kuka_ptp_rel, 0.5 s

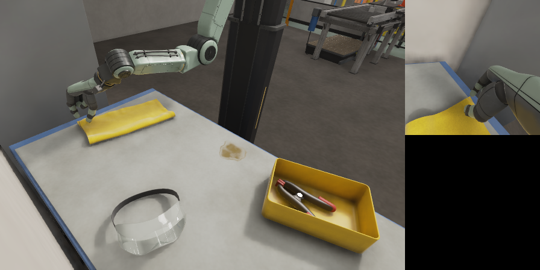R joints 6 18 82 -37 -69 64, 697 -177 41, 20 -9 -98, 43 -89 17, 14, tips 19 33 149, 20 80 150, 8 53 88, -13 48 80. Torso joints 730. Camera 921 573 525, -60 -49 -64, -67 74 5

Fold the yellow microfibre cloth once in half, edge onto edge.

PTP_REL {A1 -0.20, A2 -1.11, A3 9.28, A4 3.46, A5 -5.59, A6 -8.17}
GRIP(29.2)
SET_thumb({thumb_x 0.1, thumb_y -11.7, thumb_z -0.1})
SET_index({index_x -1.4, index_y 11.1, index_z 0.2})
SET_middle({middle_x 0.0, middle_y -0.2, middle_z 0.9})
